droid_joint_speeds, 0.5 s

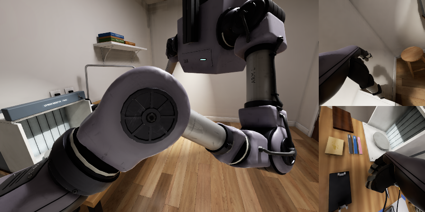R joints -16 48 111 39 -62 8, 393 -464 297, -17 -8 -98, 98 14 -18, 25, tips 15 27 124, 22 67 125, 5 67 125, -11 40 66, -27 38 60. L joints 17 23 110 23 -72 -1, 588 364 467, 29 3 -96, -95 16 -28, 96, tips 15 12 123, 26 -105 124, 5 -106 125, -16 -106 122, -40 -102 103. Torso joints 638. Base. Camera 468 512 664, -35 -89 -30, -92 39 -6

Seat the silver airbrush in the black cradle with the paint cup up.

[0.00, 0.03, -0.06, -0.34, 0.05, 0.75, 0.73, 0.000, 0.000, 0.000, 0.000, 0.000, 0.000, 0.000, 0.000, 0.000, 0.000, 0.000, 0.000, 0.000, 0.000, 0.000, 0.00, 0.00, 0.00, 0.00, 0.00, 0.00, 0.00, 0.000, 0.000, 0.000, 0.000, 0.000, 0.000, 0.000, 0.000, 0.000, 0.000, 0.000, 0.000, 0.000, 0.000, 0.000, 0.000, 0.000, 0.000, 0.000]
